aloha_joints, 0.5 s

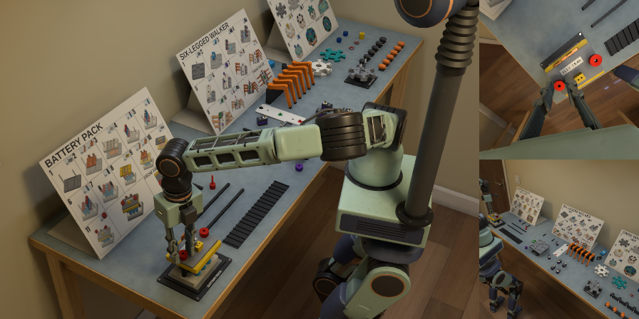R joints -82 60 -69 94 59 70 37, 440 339 114, 0 0 -100, -60 -80 0, 29. Torso joints 404. Base. Camera 46 1272 1173, 21 -76 -61, -96 -27 1
[-1.431, 1.048, -1.201, 1.633, 1.037, 1.224, 0.641, 0.21, 0.404, 0.000, 0.000, 0.000]

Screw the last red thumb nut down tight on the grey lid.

[-1.358, 0.923, -1.028, 1.633, 0.870, 1.108, -0.371, 0.21, 0.404, 0.000, 0.000, 0.000]
